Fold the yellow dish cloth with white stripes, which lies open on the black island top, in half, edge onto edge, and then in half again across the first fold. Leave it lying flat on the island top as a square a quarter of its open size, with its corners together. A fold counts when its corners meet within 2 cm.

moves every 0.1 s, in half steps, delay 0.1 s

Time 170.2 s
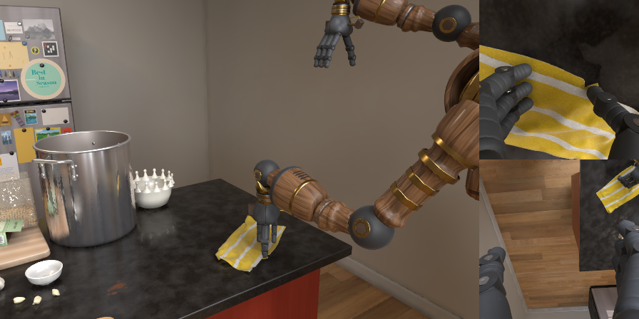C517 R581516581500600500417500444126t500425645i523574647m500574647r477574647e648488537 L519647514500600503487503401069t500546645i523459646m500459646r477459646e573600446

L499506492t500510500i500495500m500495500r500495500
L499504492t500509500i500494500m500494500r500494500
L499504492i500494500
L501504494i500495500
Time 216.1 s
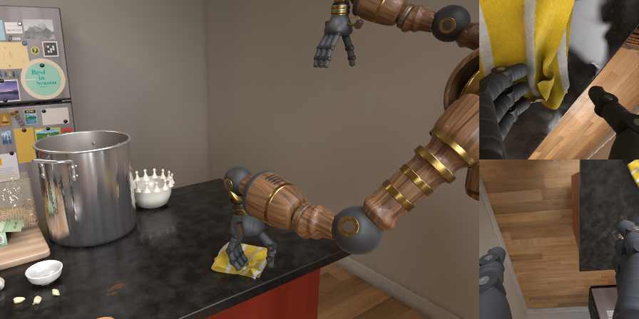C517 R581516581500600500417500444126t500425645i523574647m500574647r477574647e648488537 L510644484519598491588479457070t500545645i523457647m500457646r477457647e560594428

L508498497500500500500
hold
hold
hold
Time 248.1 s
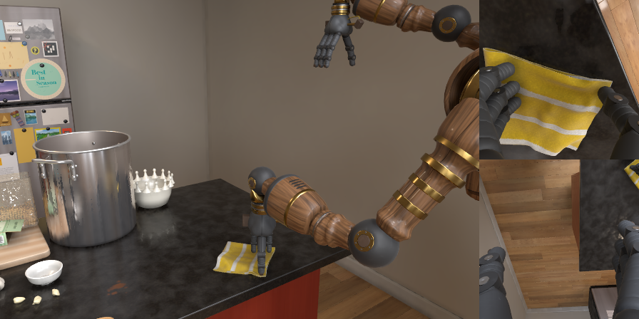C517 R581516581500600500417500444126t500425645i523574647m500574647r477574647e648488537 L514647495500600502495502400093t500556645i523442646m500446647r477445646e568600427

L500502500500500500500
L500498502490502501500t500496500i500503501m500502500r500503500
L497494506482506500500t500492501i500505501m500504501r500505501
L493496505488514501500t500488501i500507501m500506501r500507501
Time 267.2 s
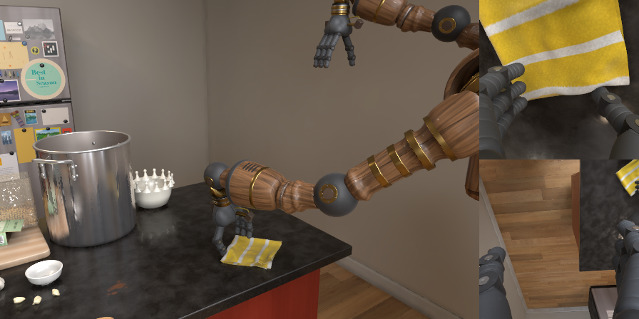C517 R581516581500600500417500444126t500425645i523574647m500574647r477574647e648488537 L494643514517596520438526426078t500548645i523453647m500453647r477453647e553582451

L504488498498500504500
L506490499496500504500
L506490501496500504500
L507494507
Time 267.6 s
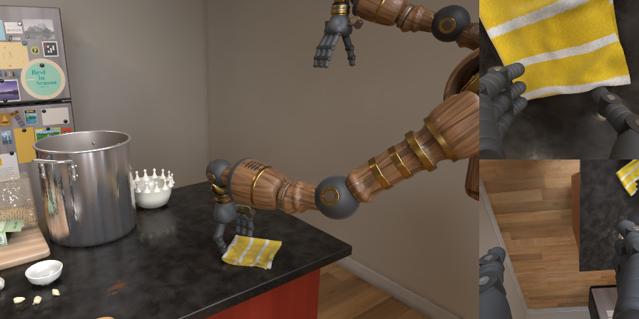C517 R581516581500600500417500444126t500425645i523574647m500574647r477574647e648488537 L495641513515597517437523425078t500548645i523453647m500453647r477453647e554584450

L509498511
L508500515498500500500
L508498515
hold
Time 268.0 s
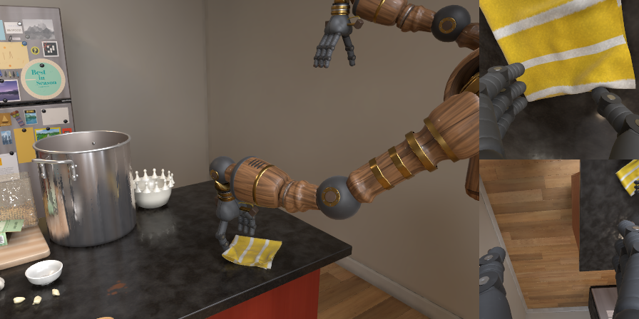C517 R581516581500600500417500444126t500425645i523574647m500574647r477574647e648488537 L496641516514598516437522425078t500549645i523453647m500453647r477453647e555584452

L502498502
hold
hold
L502506500491500509500t500498500r500501500
L502512502480500518500t500494500i500502500m500503500r500503500
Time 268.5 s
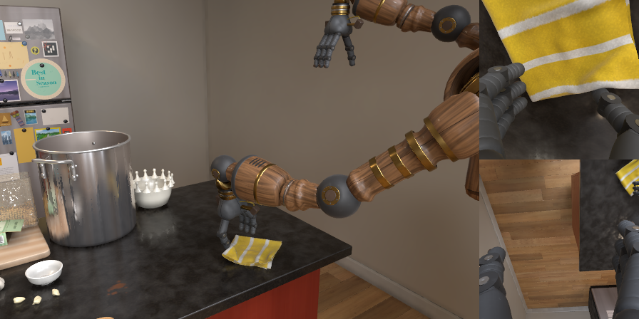C517 R581516581500600500417500444126t500425645i523574647m500574647r477574647e648488537 L497641516513598515437520425078t500549645i523453647m500453647r477453647e556584453

L504514502476500519500t500498500i500501500m500501500r500501500
L504512502478500520500t500492500i500504500m500505500r500505500
L502510500484500514500t500501500i500501500m500501500r500501500
L500510498491500507500i500501500
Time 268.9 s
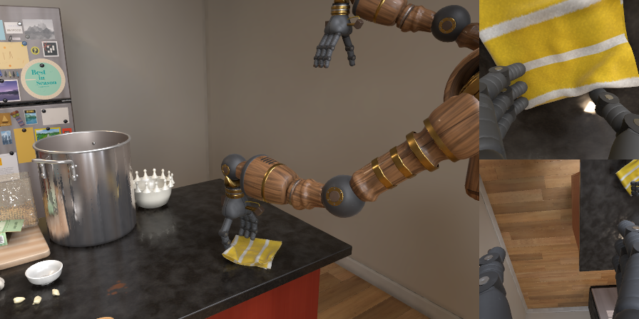C517 R581516581500600500417500444126t500425645i523574647m500574647r477574647e648488537 L497644517499600499436499423070t500544645i523455647m500456647r477456647e561586459

L500510500496500504500
L500510500r500499500
L500508500502500500500
L500506498504500496500
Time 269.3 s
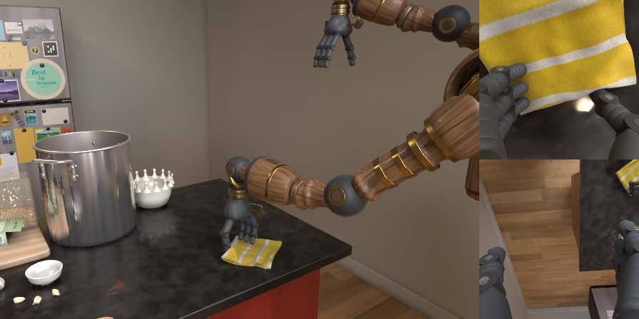C517 R581516581500600500417500444126t500425645i523574647m500574647r477574647e648488537 L497646517497600496436495423072t500546645i523455647m500456647r477456647e561586460

L500510498504500496500
L500512498504500496500
L500510498502500496500m500499500r500499500
hold
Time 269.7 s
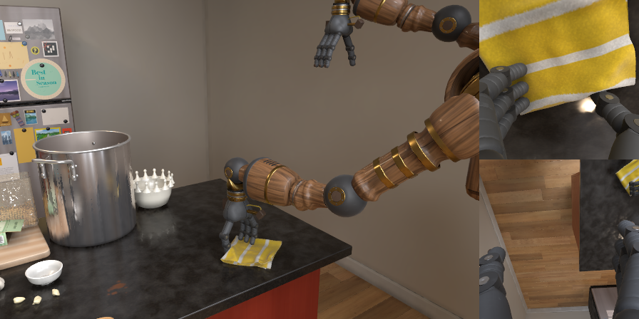C517 R581516581500600500417500444126t500425645i523574647m500574647r477574647e648488537 L497647517500600500436500423073t500546645i523455647m500456647r477456647e560586459

hold
L500508498t500501500i500499500m500498500r500498500
Lt500503500i500498500m500497500r500496500
L500508498500500500500m500497500
L498508498t500504500i500497500m500496500r500496501
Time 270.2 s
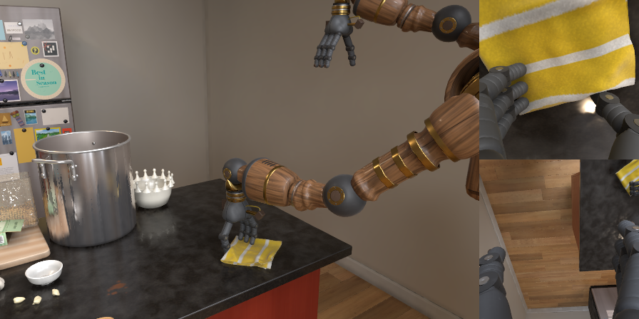C517 R581516581500600500417500444126t500425645i523574647m500574647r477574647e648488537 L497647516500600501436501423074t500547645i523454647m500455646r477455646e560586458

Lm500496500r500496501
L500508498t500504500i500497500m500496500r500496500
L500508496t500504500m500496500r500496500
L500508498500500498500t500505500i500497500m500496500r500495500
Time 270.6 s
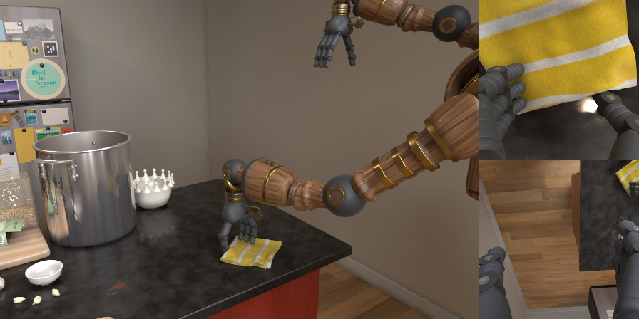C517 R581516581500600500417500444126t500425645i523574647m500574647r477574647e648488537 L496647516500600501436501423080t500550645i523452647m500452646r477452647e560586458

L500508498r500496500
Lt500501500i500497500m500496500r500496500
L500506498t500499500m500497500
L500506498t500499500i500498500m500497500r500497500
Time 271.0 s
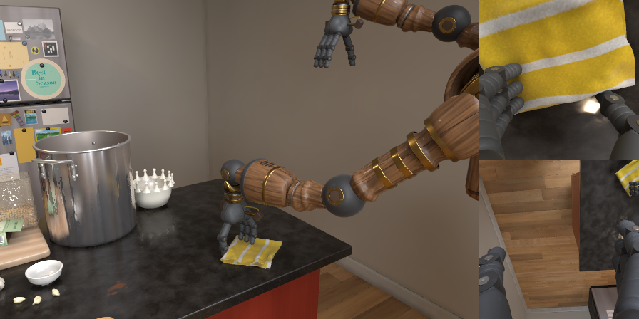C517 R581516581500600500417500444126t500425645i523574647m500574647r477574647e648488537 L496647516501600502436502424086t500552645i523449646m500448646r477448647e559586458

L500506498t500501500i500498500
L500506496i500498500m500498500r500497500
L500506496500500500500r500498500
hold
L500506498498500500500
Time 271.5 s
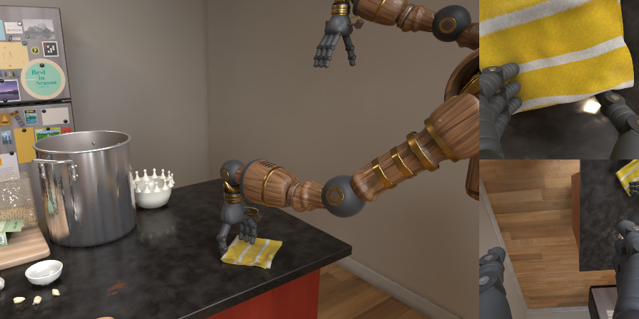C517 R581516581500600500417500444126t500425645i523574647m500574647r477574647e648488537 L496647515502600502436503424088t500552645i523447646m500446646r477446646e559586457

Lr500501500
Li500501500m500500501
Lm500501500
Lt500503499i500500501
hold
Lt500504499i500499500m500499500r500500501
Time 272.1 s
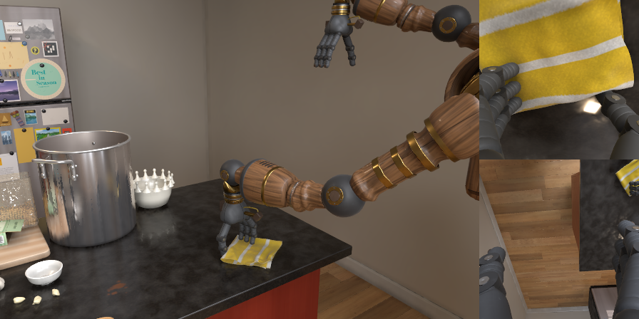C517 R581516581500600500417500444126t500425645i523574647m500574647r477574647e648488537 L496647515502600502436503424090t500554645i523447647m500447646r477446646e559585457

L498506496t500502501
Lt500501501i500498500m500498501r500499501
Lr500499500
L500506496t500501500i500498500m500499501r500499500
Lm500499500
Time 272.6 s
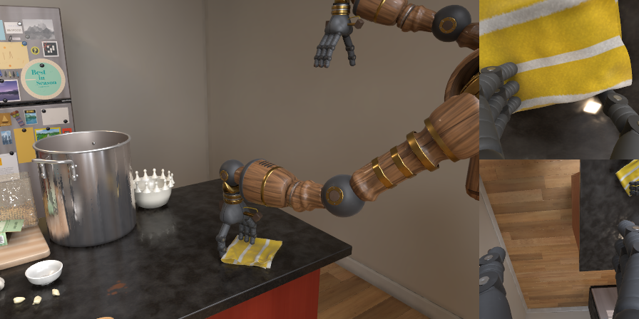C517 R581516581500600500417500444126t500425645i523574647m500574647r477574647e648488537 L495647515502600502436503424094t500556645i523444647m500444647r477444647e559585457

Lt500502500i500498500m500498500r500499500
L498506498t500503500r500499500
L498506496t500504500i500498500m500498500r500498500
Lm500498500
hold
L500506498
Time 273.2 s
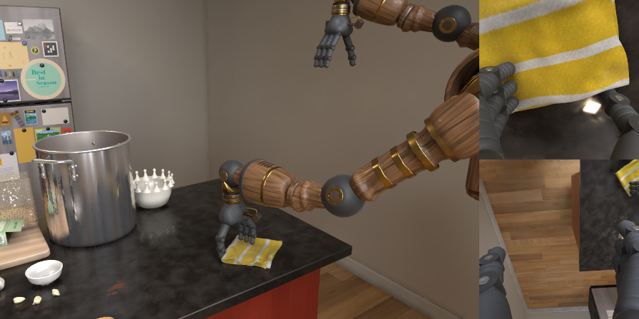C517 R581516581500600500417500444126t500425645i523574647m500574647r477574647e648488537 L495647514502600502436503424099t500559645i523442647m500442647r477442647e558585457

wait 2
L500502498504500496500t500501499m500500499r500501500
L500496498509500491500i500501500
L498492496511500489500m500501500
L496490498511500489500
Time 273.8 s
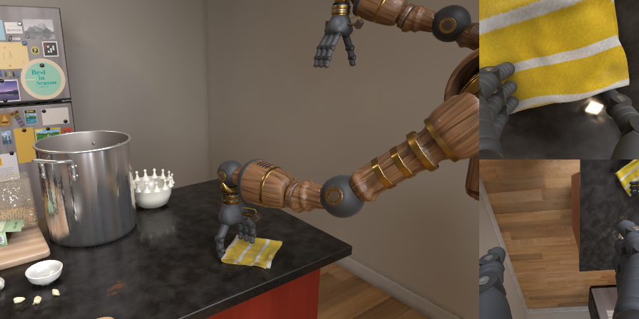C517 R581516581500600500417500444126t500425645i523574647m500574647r477574647e648488537 L495647514506600506436508424100t500560644i523442647m500442646r477442647e557585455

L490488501513500489500
L483486504513500489500t500499500
L481480504t500499501
L485470506500500502500
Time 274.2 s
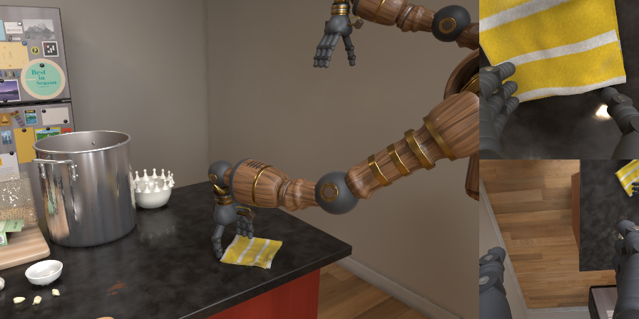C517 R581516581500600500417500444126t500425645i523574647m500574647r477574647e648488537 L492644515513598515437520425099t500560644i523443646m500443647r477443647e553580455

L493454505491500507500
L502444504487500511500t500499500
L504462500489500509500
L502488498
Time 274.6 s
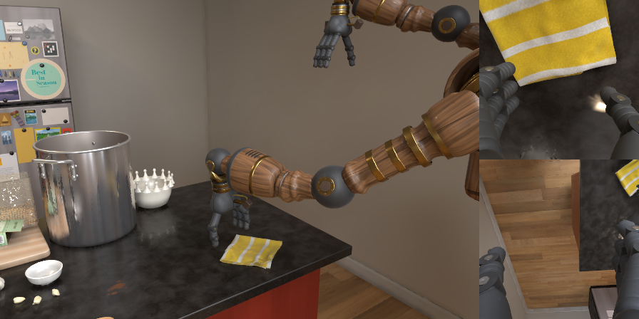C517 R581516581500600500417500444126t500425645i523574647m500574647r477574647e648488537 L491634516507599509436511424098t500559645i523443646m500443647r477443647e553580457

hold
hold
hold
hold
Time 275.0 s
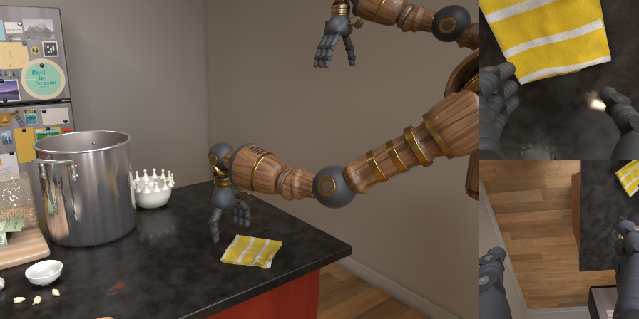C517 R580516581500600500417500444126t500425645i523574647m500574647r477574647e648488537 L491634515507599507436510424098t500558645i523443646m500443647r477443647e553580457

L509496495500486504500t500498500i500501500m500501500r500501500
L518496488497474510500t500492501i500505501m500504501r500504501
L522496484495472509500t500496500i500505500m500505500r500505500
L522496484495470507500t500497500i500505500r500505500
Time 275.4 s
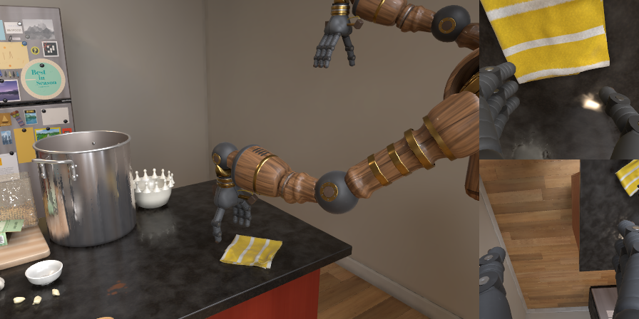C517 R581516581500600500417500444126t500425645i523574647m500574647r477574647e648488537 L493634514502600506446506416092t500555645i523445647m500445647r477445647e556585452

L522496484498470504500i500504500m500504500r500504500
L522498482500472502500t500495500i500505500m500504500r500505500
L522498482500472500500t500492500i500505500m500504500r500505500
L522498480500470498500t500490500i500508500m500508500r500508500
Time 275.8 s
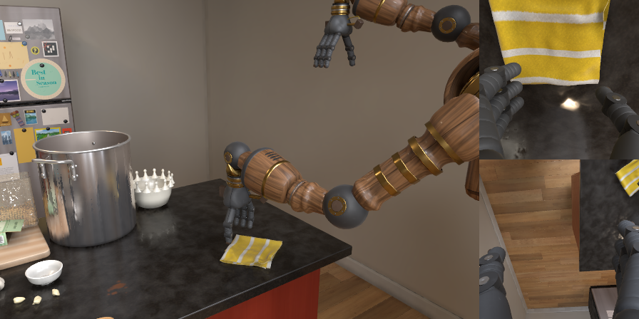C517 R581516581500600500417500444126t500425645i523574647m500574647r477574647e648488537 L498633510497600505466504406084t500552645i523451647m500450647r477450647e559590446

L522500480500470498500t500492500i500505500m500504500r500505500
L524502483500472498500t500493500i500505500m500508500r500508500
L524502483500472498500t500494500i500505500m500505500r500505500
L522504480500472498500t500494500i500509500m500508500r500508500
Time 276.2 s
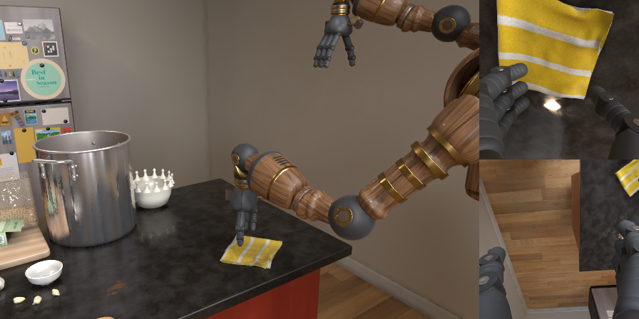C517 R581516581500600500417500444126t500425645i523574647m500574647r477574647e648488537 L503633506497600505488504401068t500543645i523457647m500457647r477458647e561593440

L522506482500470498500t500496500i500505500m500505500r500505500
L522508482500470498500t500495500i500505500m500508500r500505500
L522508482500472498500t500495500i500505500m500505500r500505500
L522510482502472500500t500491500i500509500m500505500r500505500
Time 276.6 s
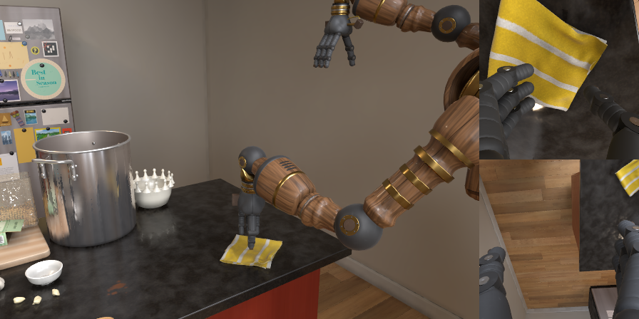C517 R581516581500600500417500444126t500425645i523574647m500574647r477574647e648488537 L508635502497600504510504401055t500538645i523464647m500465647r477464647e563596435

L520510484502472500500t500495500i500505500m500505500r500505500
L520510484500470498500t500494500i500505500m500505500r500505500
L518510484502470498500t500494500i500505500m500506500r500505500
L518510486504472500500t500494500i500505500m500506500r500509500
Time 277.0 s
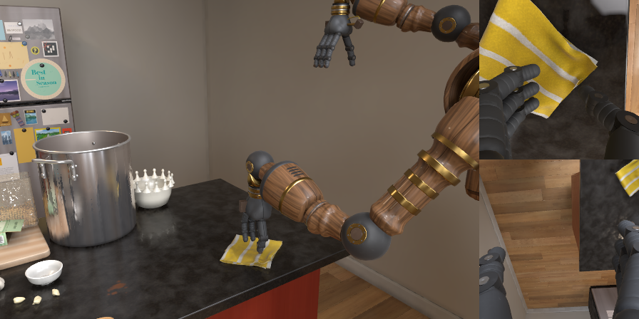C517 R581516581500600500417500444126t500425645i523574647m500574647r477574647e648488537 L512637499497600505533505406043t500531645i523471647m500470647r477470647e565598429

L518510486506472501500t500494500i500505500m500506500r500506500
L516508488506474501500t500494500i500505500m500506500r500506500
L509504493504484500500t500495500i500505500m500505500r500504500
Lt500494498i500503499m500503499r500504499
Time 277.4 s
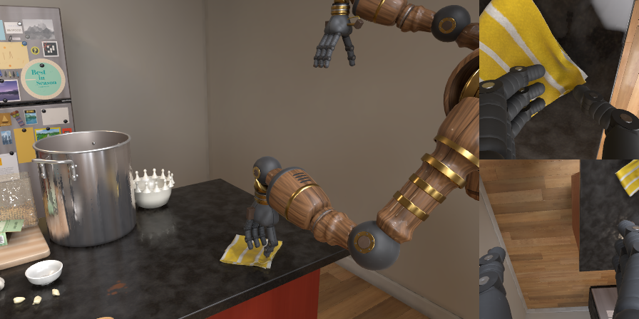C517 R581516581500600500417500444126t500425645i523574647m500574647r477574647e648488537 L515639496495600508551509414029t500524645i523477647m500477647r477477647e567599423

L500500500t500498500i500503500m500502500r500502500
hold
Li500501500
hold
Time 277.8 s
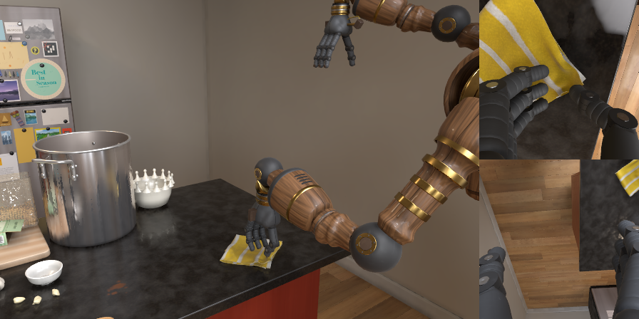C517 R581516581500600500417500444126t500425645i523574647m500574647r477574647e648488537 L515639496495600508551509415024t500522645i523480647m500480647r477480647e567599423

L500506498502500500500
L502520498508500503500
L505526495509500505500
L505522491507500505500
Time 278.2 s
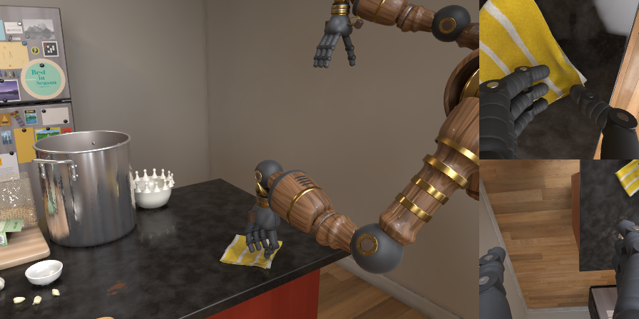C517 R581516581500600500417500444126t500425645i523574647m500574647r477574647e648488537 L516642496494599511551513415024t500522645i523480646m500480647r477480647e568600419

L505518491
L505514493498500498500
L505512495493500495500
L502508498492500497500
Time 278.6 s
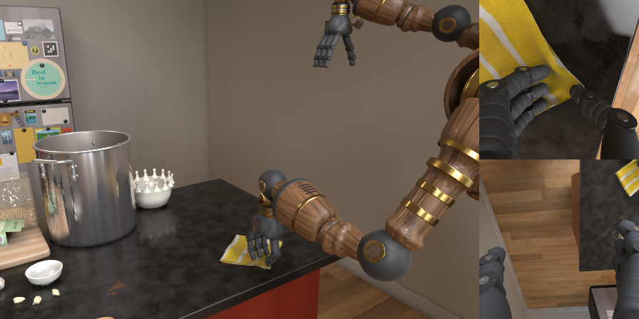C517 R581516581500600500417500444126t500425645i523574647m500574647r477574647e648488537 L517646494494599512551514415024t500522645i523480646m500480647r477480647e569600418

L500506500492500497500
L500506500493500495500t500501500
L500508500t500502500
hold
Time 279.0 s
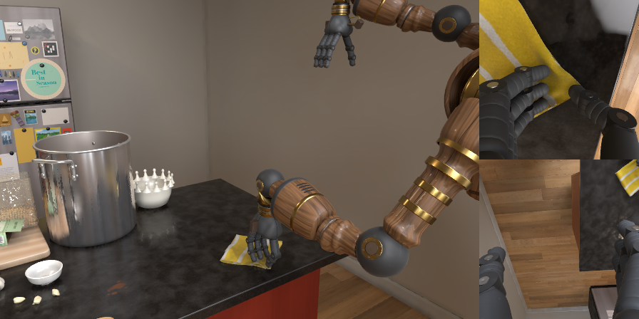C517 R581516581500600500417500444126t500425645i523574647m500574647r477574647e648488537 L517647494496600507551508415023t500520645i523480646m500480647r477480647e569601422

hold
Lm500501500r500501500
L500506500t500497500i500502500m500503499r500503499
Lt500492498i500504499m500506498r500506498
L500506502t500486495i500507498m500508497r500508497
Lt500483493i500509497m500510497r500510497
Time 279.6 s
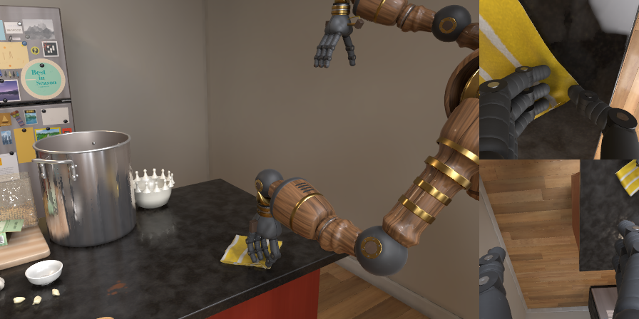C517 R581516581500600500417500444126t500425645i523574647m500574647r477574647e648488537 L517647494496600506551507415015t500516643i523483646m500483646r477483646e569601422

L498502502502500500500i500508498m500508498
L498502502t500492497
Lt500498500i500503500r500502500
Lt500501502i500500501m500503500r500500501
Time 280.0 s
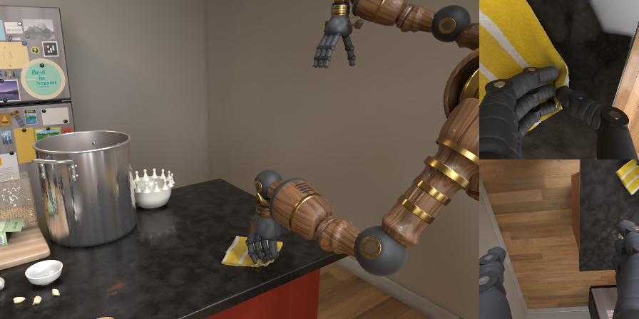C517 R581516581500600500417500444126t500425645i523574647m500574647r477574647e648488537 L516648495496600507551508415000t500505639i523491644m500488644r477491643e569601422

Lt500503503i500498502m500502501r500498502
Lt500505503m500501501
Lt500505503
Li500498501
Lt500504502r500498501
Lt500504502i500498501m500499500
Lt500505502i500497501m500498500r500497501
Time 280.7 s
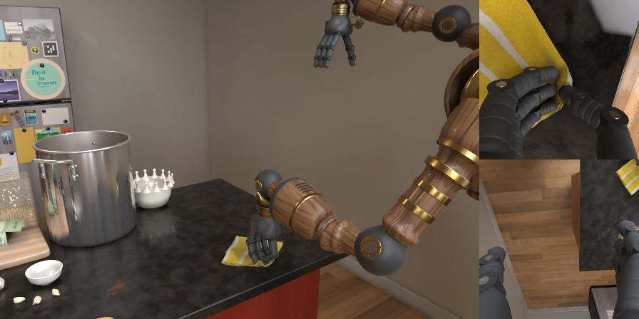C517 R581516581500600500417500444126t500425645i523574647m500574647r477574647e648488537 L516647495496600507551508415003t500509642i523489645m500489646r477490645e569601422

L502502498t500508502i500495501m500496500r500495501
L502502498498500500500t500510502i500494501m500494501r500493501
Lt500510502i500494501r500493501
L500502498t500510502i500494501m500496501r500493501
L502502496498500498500t500510502i500493501m500496500r500493501
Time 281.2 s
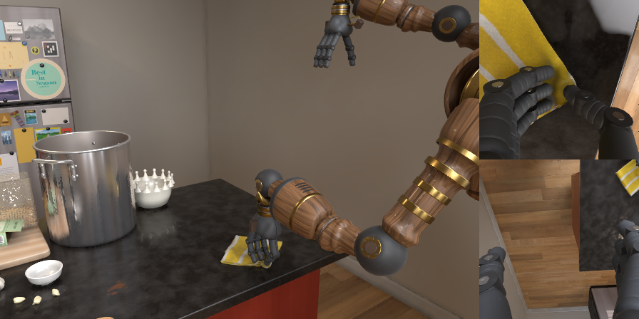C517 R581516581500600500417500444126t500425645i523574647m500574647r477574647e648488537 L516647495496600507551508415015t500516643i523484646m500483646r477483646e569601422

Lt500510502m500497500
L502504496t500510502i500494500m500497500r500495501
hold
Lt500509502i500496500m500498500r500496500
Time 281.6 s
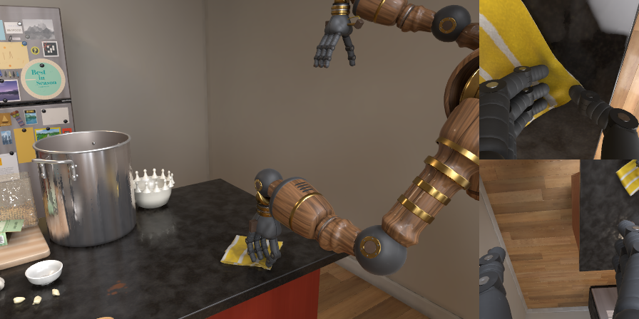C517 R581516581500600500417500444126t500425645i523574647m500574647r477574647e648488537 L517647494497600506551507415024t500522644i523478647m500480647r477478647e569601422

Li500501500
L502504498498500500500t500507502r500499500
Lt500500501i500501500m500502500r500502500
L500504498t500493498i500503499m500504499r500505499
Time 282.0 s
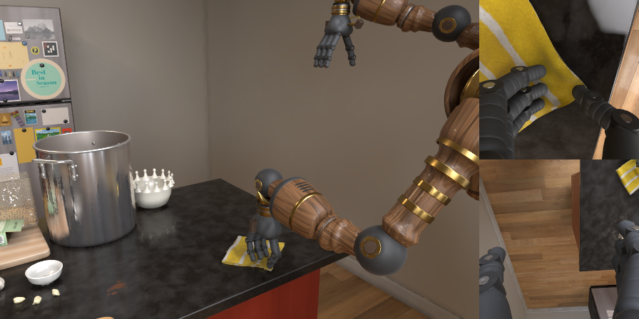C517 R581516581500600500417500444126t500425645i523574647m500574647r477574647e648488537 L517647494497600505551506414029t500525645i523477647m500479647r477476647e569601423

Lt500488496i500505498m500506498r500507498
Li500505499m500505499
Lt500494499i500503500
Lt500499501i500500501r500501501
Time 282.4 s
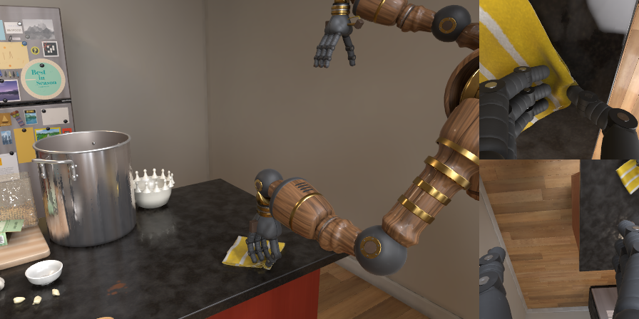C517 R581516581500600500417500444126t500425645i523574647m500574647r477574647e648488537 L517647494497600505551506414014t500515642i523481645m500484645r477482645e569601422

Lt500502502
Lt500503502m500500501
hold
hold
L500502502498500498500t500503501m500499500
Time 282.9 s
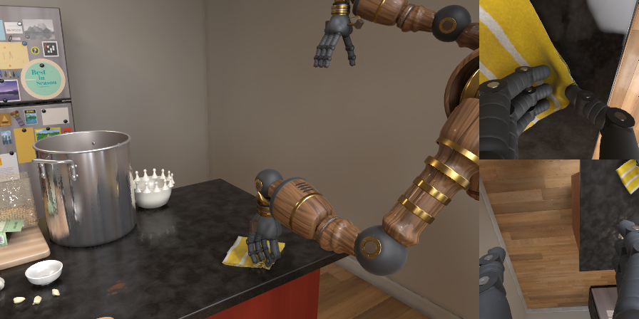C517 R581516581500600500417500444126t500425645i523574647m500574647r477574647e648488537 L517647494497600505551506414014t500516643i523481646m500485646r477482646e569601422

L500502504495500495500t500505501i500498500m500497500r500498500
L498504504t500509501i500495500m500492500r500494500
L498504504496500498500t500507502i500496501m500493501r500495501
L498504504t500511501i500491501m500489501r500490501
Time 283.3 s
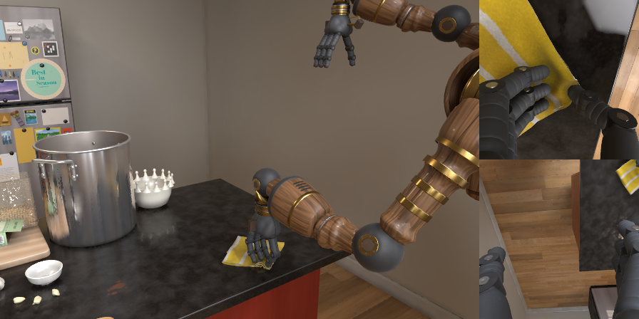C517 R581516581500600500417500444126t500425645i523574647m500574647r477574647e648488537 L516647494499600502551502414024t500521644i523479646m500480646r477479646e569601426

L498504504i500493501
L498504502t500513500i500490500m500488500r500489500
L498504504t500511501i500491501m500490500r500490501
Lm500492500r500491501
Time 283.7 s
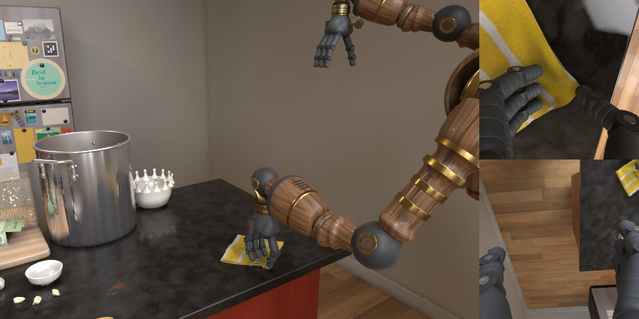C517 R581516581500600500417500444126t500425645i523574647m500574647r477574647e648488537 L516647495499600502551502414045t500532645i523470646m500469646r477470646e569601427

Lt500500501i500495500m500495500
Lt500497500i500497500
Li500498500m500499500r500498500
Lt500497499i500500501m500501500r500499500
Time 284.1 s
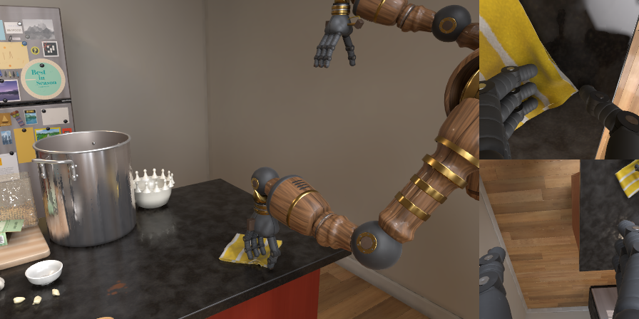C517 R581516581500600500417500444126t500425645i523574647m500574647r477574647e648488537 L516647495499600502552502414049t500533645i523467646m500466646r477467646e569601427

L500502500m500502501r500500501
L500490500i500501501m500503501r500501501
L500472500t500506500i500495500m500496500r500494501
L500442500t500509500i500493499m500494500r500493500
L500424500t500508500i500495499m500495499r500495499
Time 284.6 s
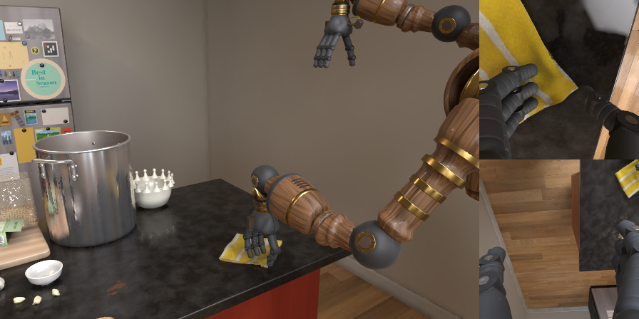C517 R580516581500600500417500444126t500425645i523574647m500574647r477574647e648488537 L516643495500600502551502414050t500533645i523465647m500466647r477465647e567599427

L500446498r500499499
hold
hold
hold
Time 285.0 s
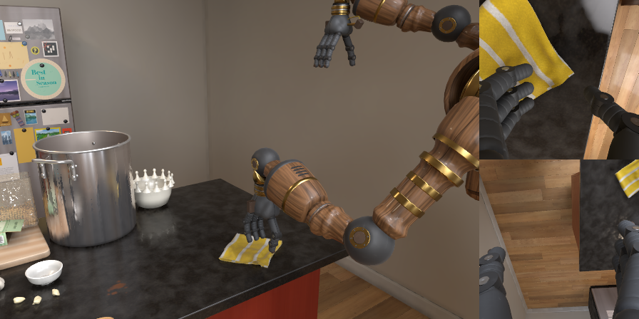C517 R581516581500600500417500444126t500425645i523574647m500574647r477574647e648488537 L516634495499600502552502414059t500539645i523462646m500462646r477462646e565598427

hold
L500500496502514502500t500501500i500499500m500499500r500499500
L503500492504528504500t500502500i500498500m500498500r500498500
L503500490504534504500
